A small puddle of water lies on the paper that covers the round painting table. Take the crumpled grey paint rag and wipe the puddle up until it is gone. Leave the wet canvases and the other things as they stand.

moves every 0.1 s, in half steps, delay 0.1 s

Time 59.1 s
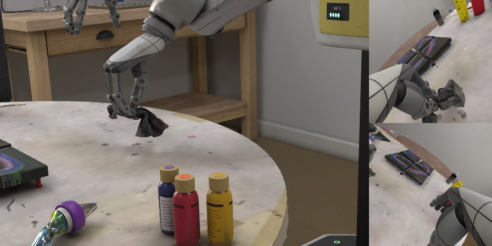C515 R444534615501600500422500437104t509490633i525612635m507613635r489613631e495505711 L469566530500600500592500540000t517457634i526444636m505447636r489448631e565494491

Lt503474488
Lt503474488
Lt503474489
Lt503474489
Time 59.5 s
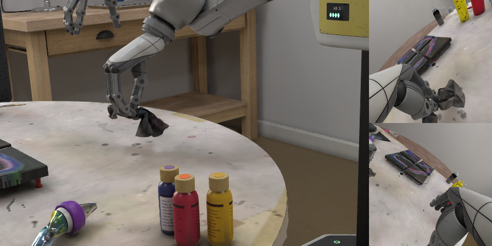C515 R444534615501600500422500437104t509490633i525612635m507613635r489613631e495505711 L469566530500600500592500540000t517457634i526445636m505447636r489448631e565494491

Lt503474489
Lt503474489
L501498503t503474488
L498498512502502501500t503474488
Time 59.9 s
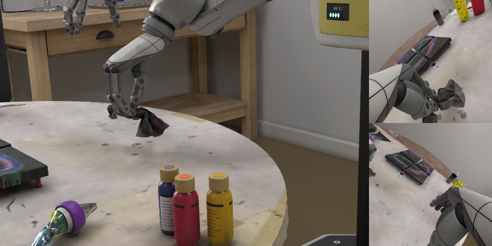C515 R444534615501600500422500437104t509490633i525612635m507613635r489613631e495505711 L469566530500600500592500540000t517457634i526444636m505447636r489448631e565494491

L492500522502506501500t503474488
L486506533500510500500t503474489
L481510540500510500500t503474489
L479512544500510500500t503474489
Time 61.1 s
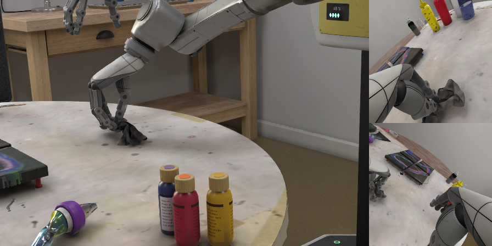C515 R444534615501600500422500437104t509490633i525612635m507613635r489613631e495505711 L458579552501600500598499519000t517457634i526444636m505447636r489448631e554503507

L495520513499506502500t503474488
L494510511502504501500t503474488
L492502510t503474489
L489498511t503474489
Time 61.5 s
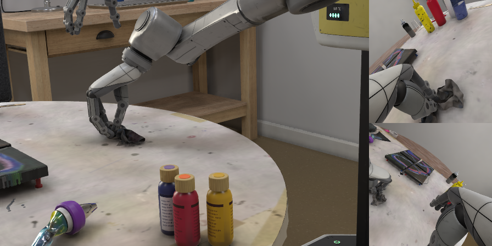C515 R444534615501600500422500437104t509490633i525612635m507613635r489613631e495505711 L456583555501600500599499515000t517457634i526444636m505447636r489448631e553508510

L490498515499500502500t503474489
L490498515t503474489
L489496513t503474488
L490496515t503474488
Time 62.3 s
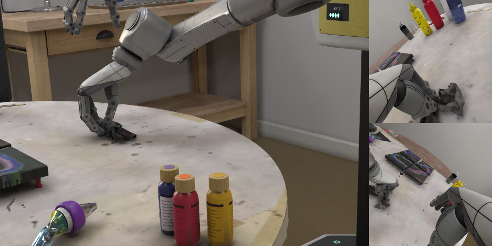C515 R444534615501600500422500437104t509490633i525612635m507613635r489613631e495505711 L450583561500600500599500515000t517457634i526444636m505447636r489448631e549509518

L492498516t503474488e489500528
L493498514t503474488
L494498515t503474489
L496498518t503474489
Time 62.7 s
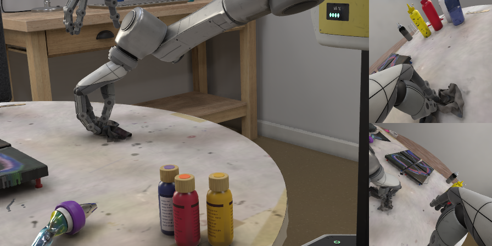C515 R444534615501600500422500437104t509490633i525612635m507613635r489613631e495505711 L448583564500600500599500515000t517457634i526444636m505447636r489448631e548509523

L496498518t503474489
L495498519t503474489
L495496519t503474489
L494498517t503474489
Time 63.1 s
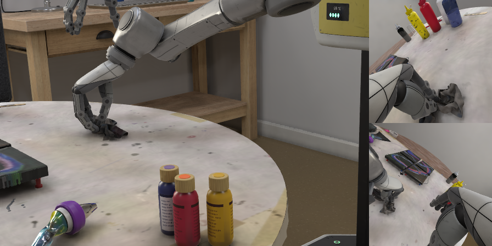C515 R444534615501600500422500437104t509490633i525612635m507613635r489613631e495505711 L446583568500600500599500515000t517457634i526444636m505447636r489448631e547510527

L494498517t503474489
L494498515t503474488
L494496517t503474488
L494496517t503474489
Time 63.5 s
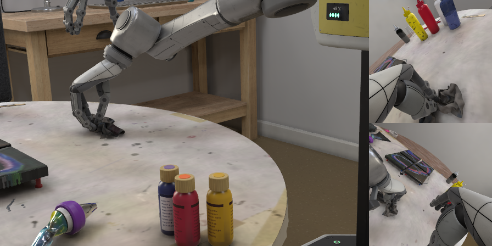C515 R444534615501600500422500437104t509490633i525612635m507613635r489613631e495505711 L444583571500600500599500515000t517457634i526444636m505447636r489448631e545511531

L494496517t503474489
L496498518t503474489
L497498518t503474489
L500498517t503474489
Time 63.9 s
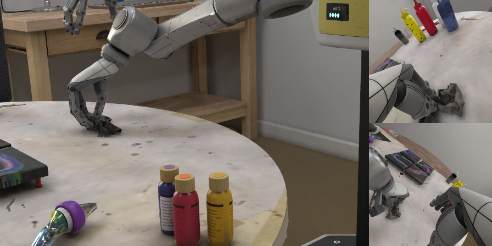C515 R444534615501600500422500437104t509490633i525612635m507613635r489613631e495505711 L442583575500600500599500515000t517457634i526444636m505447636r489448631e545512536

L504498518t503474489
L509496516t503474488
L514496514t503474488
L517498511t503474489e497492501
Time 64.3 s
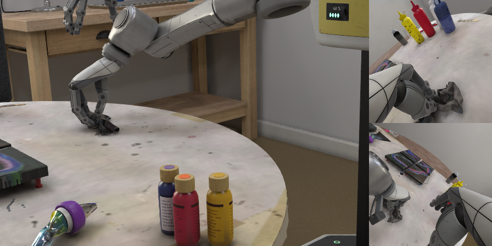C515 R444534615501600500422500437104t509490633i525612635m507613635r489613631e495505711 L443583578500600500599500515000t517457634i526444636m505447636r489448631e544512538

L519500507t503474489e499494497
L520496503t503474489
L522496500t503474489
L518496492t503474489
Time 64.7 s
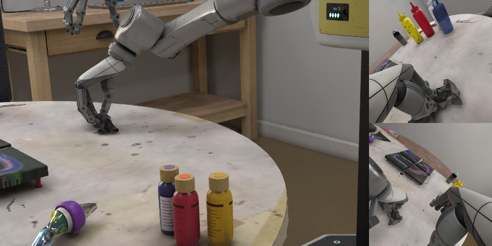C515 R444534615501600500422500437104t509490633i525612635m507613635r489613631e495505711 L446583580500600500599500515000t517457634i526444636m505447636r489448631e544510536

L514498484t503474488
L511498483t503474488
L510498480t503474489
L510498480t503474489
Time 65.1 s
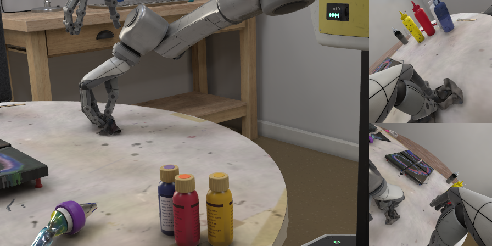C515 R444534615501600500422500437104t509490633i525612635m507613635r489613631e495505711 L448583577500600500599500515000t517457634i526444636m505447636r489448631e545510531

L509498482t503474489
L507498481t503474489
L508496479t503474489
L508498479t503474488
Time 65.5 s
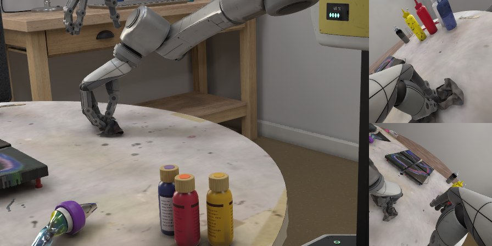C515 R444534615501600500422500437104t509490633i525612635m507613635r489613631e495505711 L449583573500600500599500515000t517457634i526444636m505447636r489448631e546510527

L508498479t503474488
L508498479t503474489
L511496483t503474489
L508496490t503474489
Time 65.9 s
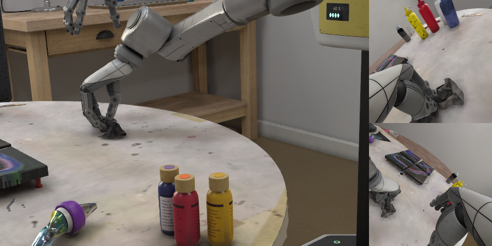C515 R444534615501600500422500437104t509490633i525612635m507613635r489613631e495505711 L450583569500600500599500515000t517457634i526444636m505447636r489448631e547509524

Lt503474489
Lt503474489
Lt503474488
L503498497t503474488
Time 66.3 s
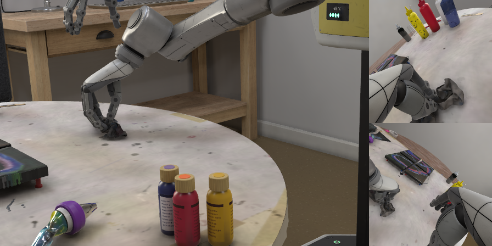C515 R444534615501600500422500437104t509490633i525612635m507613635r489613631e495505711 L451583568500600500599500515000t517457634i526444636m505447636r489448631e548509522

L508498490t503474489
L514498486t503474489e502494490
L516498485t503474489
L516498487t503474489
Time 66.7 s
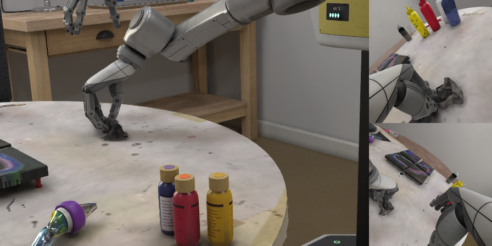C515 R444534615501600500422500437104t509490633i525612635m507613635r489613631e495505711 L452583566500600500599500515000t517457634i526444636m505447636r489448631e548509520

L514498486t503474489
L514498486t503474488
L512498485t503474488
L512500485t503474489
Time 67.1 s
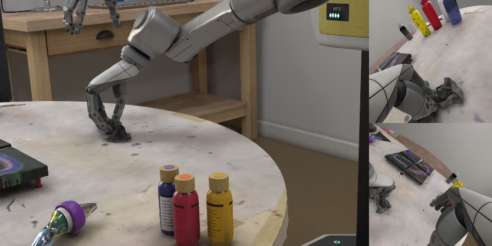C515 R444534615501600500422500437104t509490633i525612635m507613635r489613631e495505711 L455583563500600500599500515000t517457634i526444636m505447636r489448631e550508517

L508498484t503474489
L506498483t503474489
L502498484t503474489
L498498482t503474489
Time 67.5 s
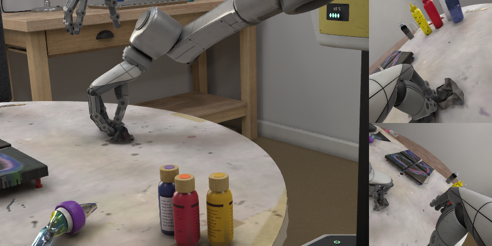C515 R444534615501600500422500437104t509490633i525612635m507613635r489613631e495505711 L456583560500600500599500515000t517457634i526444636m505447636r489448631e551508514

L494496483t503474488
L490496486t503474488
L486498493t503474489
L485498499t503474489
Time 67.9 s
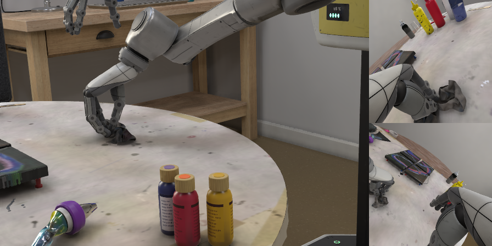C515 R444534615501600500422500437104t509490633i525612635m507613635r489613631e495505711 L453583557500600500599500515000t517457634i526444636m505447636r489448631e551508513

L487498506t503474489
L488496508t503474489
L489498511t503474489
L491498514t503474488
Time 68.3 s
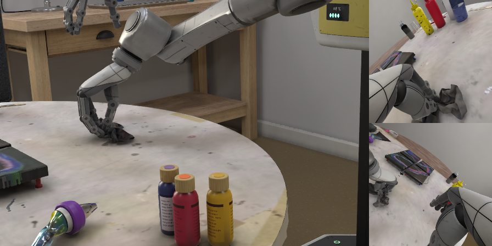C515 R444534615501600500422500437104t509490633i525612635m507613635r489613631e495505711 L450583558500600500599500515000t517457634i526444636m505447636r489448631e550509516

L493498514t503474488e488498527
L492498516t503474489e489498528
L492498516t503474489e489504528
L493498514t503474489
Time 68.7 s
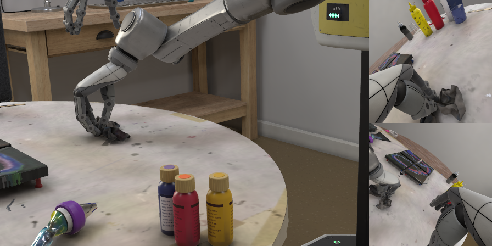C515 R444534615501600500422500437104t509490633i525612635m507613635r489613631e495505711 L448583561500600500599500515000t517457634i526444636m505447636r489448631e548508521

L493498514t503474489
L492498516t503474489
L490498515t503474489
L492496516t503474489
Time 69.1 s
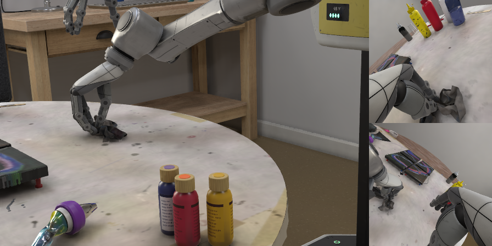C515 R444534615501600500422500437104t509490633i525612635m507613635r489613631e495505711 L445583564500600500599500515000t517457634i526444636m505447636r489448631e547509525

L492496516t503474489
L494496517t503474488
L495496519t503474488
L496496518t503474489
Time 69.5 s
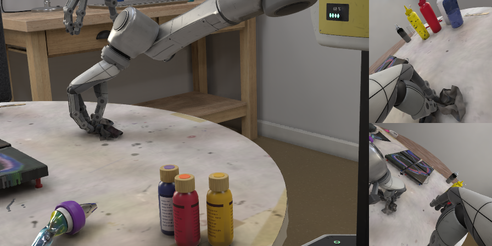C515 R444534615501600500422500437104t509490633i525612635m507613635r489613631e495505711 L443583568500600500599500515000t517457634i526444636m505447636r489448631e546510530

L497498520t503474489
L499498519t503474489
L499498519t503474489
L502498518t503474488
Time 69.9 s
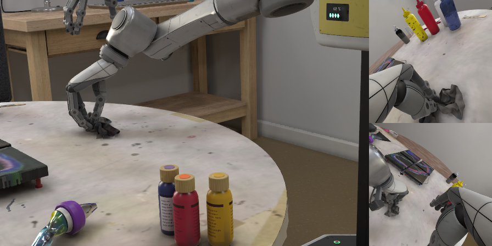C515 R444534615501600500422500437104t509490633i525612635m507613635r489613631e495505711 L442583572500600500599500515000t517457634i526444636m505447636r489448631e545511534

L504498518t503474488
L507496515t503474489
L512498513t503474489
L516498508t503474489
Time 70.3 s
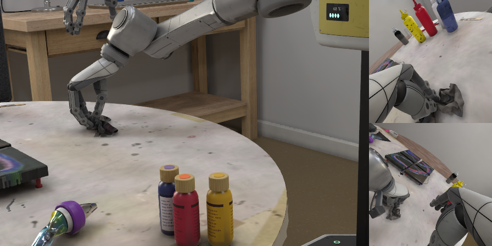C515 R444534615501600500422500437104t509490633i525612635m507613635r489613631e495505711 L442583575500600500599500515000t517457634i526444636m505447636r489448631e544511537

L518498498t503474489
L517498489t503474489
L514498484t503474488e504492484
L512498485t503474488
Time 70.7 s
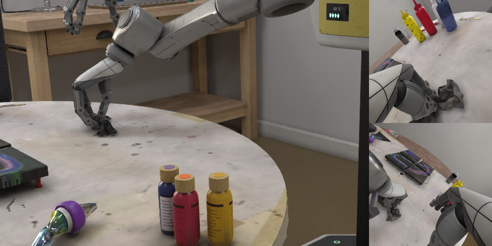C515 R444534615501600500422500437104t509490633i525612635m507613635r489613631e495505711 L445583575500600500599500515000t517457634i526444636m505447636r489448631e545511533

L511498483t503474489
L513500483t503474489
L513498481t503474489
L511496481t503474489
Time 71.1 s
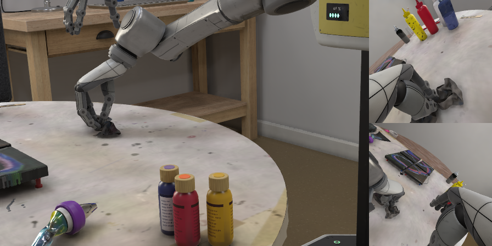C515 R444534615501600500422500437104t509490633i525612635m507613635r489613631e495505711 L447583571500600500599500515000t517457634i526444636m505447636r489448631e546509529

L511496483t503474489
L513498483t503474488
L511498481t503474488
L511498481t503474489
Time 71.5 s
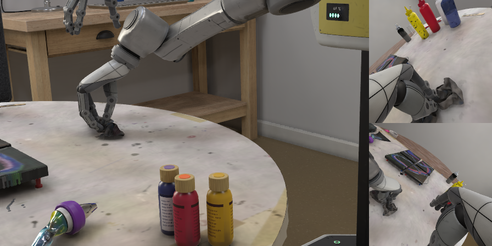C515 R444534615501600500422500437104t509490633i525612635m507613635r489613631e495505711 L449583568500600500599500515000t517457634i526444636m505447636r489448631e547509525

L511496481t503474489
L511496481t503474489
L511498483t503474489
L509498482t503474488
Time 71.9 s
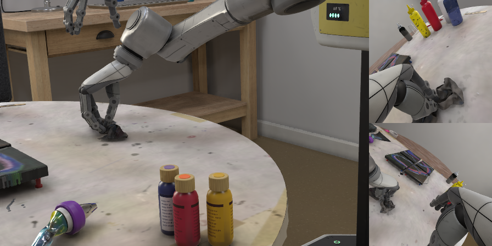C515 R444534615501600500422500437104t509490633i525612635m507613635r489613631e495505711 L451583564500600500599500515000t517457634i526444636m505447636r489448631e548509520

L510498485t503474488
L512498485t503474489
L512498485t503474489
L510498485t503474489
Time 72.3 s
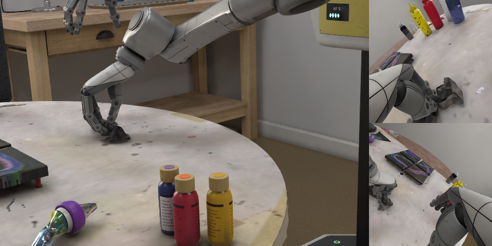C515 R444534615501600500422500437104t509490633i525612635m507613635r489613631e495505711 L452583560500600500599500515000t517457634i526444636m505447636r489448631e550508517

Lt503474489
L505498498t503474489
Lt503474488
Lt503474488
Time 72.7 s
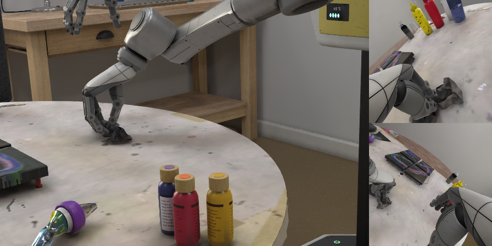C515 R444534615501600500422500437104t509490633i525612635m507613635r489613631e495505711 L453583559500600500599500515000t517457634i526444636m505447636r489448631e551508515

L503498497t503474489e495494507
L507498492t503474489
L512498485t503474489
L513498481t503474489
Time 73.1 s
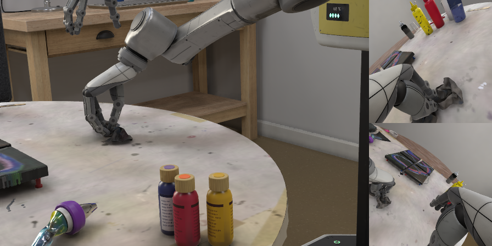C515 R444534615501600500422500437104t509490633i525612635m507613635r489613631e495505711 L453583558500600500599500515000t517457634i526444636m505447636r489448631e551507515

L513498481t503474488
L514496484t503474488
L514496484t503474489
L514496484t503474489
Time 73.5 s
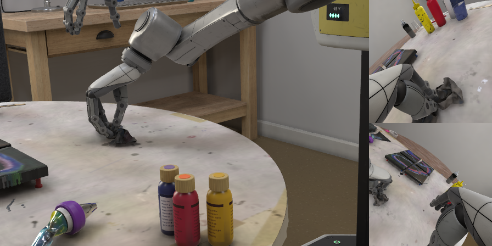C515 R444534615501600500422500437104t509490633i525612635m507613635r489613631e495505711 L456583555500600500599500515000t517457634i526444636m505447636r489448631e552507511

L513498483t503474489
L514498484t503474489
L514498486t503474489
Lt503474488
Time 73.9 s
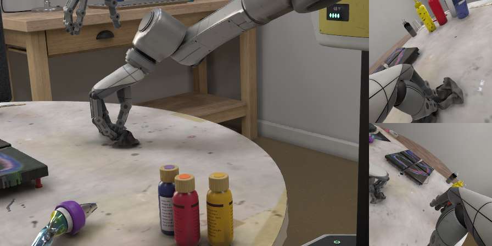C515 R444534615501600500422500437104t509490633i525612635m507613635r489613631e495505711 L458583551500600500599500515000t517457634i526444636m505447636r489448631e554507507

Lt503474488
Lt503474489
Lt503474489
L503494499t503474489
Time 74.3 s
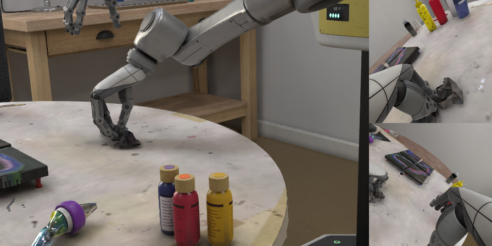C515 R444534615501600500422500437104t509490633i525612635m507613635r489613631e495505711 L459583551500600500599500515000t517457634i526444636m505447636r489448631e555507506

L504484495500498500500t503474489
L506472489500494500500t503474489
L512462485500492500500t503474488
L517456478500490500500t503474488e510466485
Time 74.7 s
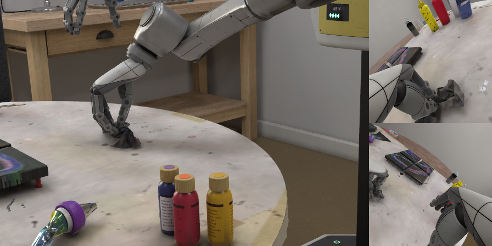C515 R444534615501600500422500437104t509490633i525612635m507613635r489613631e495505711 L459579549500600500598500518000t517457634i526444636m505447636r489448631e555505505

L519454467500488500500t503474489
L521456456500488500500t503474489
L521462450501488498500t503474489
L521468448501488498500t503474489
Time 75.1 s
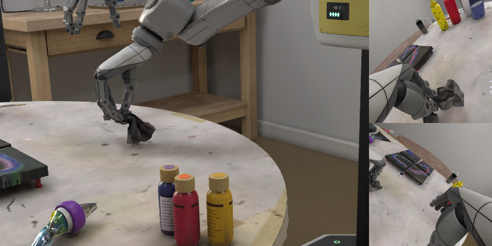C515 R444534615501600500422500437104t509490633i525612635m507613635r489613631e495505711 L463571542500600500597500526000t517457634i526444636m505447636r489448631e559498500

L520476452500488500500t503474488
L519484456500490500500t503474488
L516490463498492499500t503474489e511488487
L513494471498494499500t503474489
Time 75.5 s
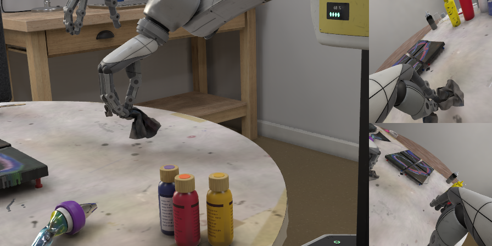C515 R444534615501600500422500437104t509490633i525612635m507613635r489613631e495505711 L466567532500600501594500533000t517457634i526444636m505447636r489448631e563495493

L509496486t503474489
Lt503474489
Lt503474488
Lt503474488
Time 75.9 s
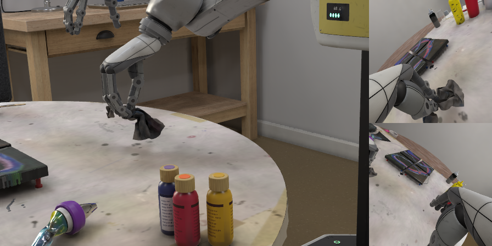C515 R444534615501600500422500437104t509490633i525612635m507613635r489613631e495505711 L467566530500600500594500535000t517457634i526444636m505447636r489448631e565494492

Lt503474488
Lt503474489
Lt503474489
L504498495500498500500t503474489
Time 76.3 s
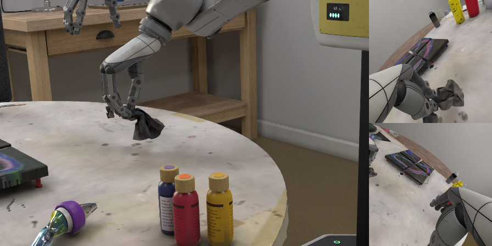C515 R444534615501600500422500437104t509490633i525612635m507613635r489613631e495505711 L467566530500600500594500535000t517457634i526444636m505447636r489448631e565494492

L507496486500496500500t503474489
L511496476500494500500t503474488
L513496471502494501500t503474488
L513496464502494501500t503474488
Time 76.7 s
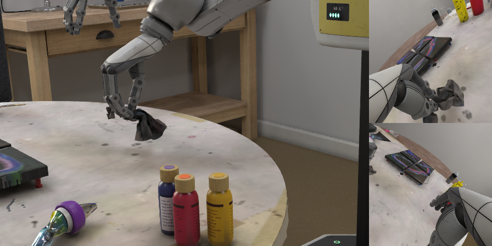C515 R444534615501600500422500437104t509490633i525612635m507613635r489613631e495505711 L468566526500600500593500538000t517457634i526444636m505447636r489448631e566493490

L517494459500492500500t503474489
L519494454500490500500t503474489
L521496450500490500500t503474489e517494483
L520498446500490500500t503474489
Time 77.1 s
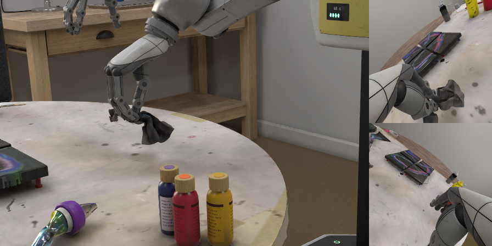C515 R444534615501600500422500437104t509490633i525612635m507613635r489613631e495505711 L471565518500600501590500543000t517457634i526444636m505447636r489448631e570493486

L520500446500490500500t503474488
L518502445500488500500t503474488
L516504446498488499500t503474488
L516506446498488499500t503474489
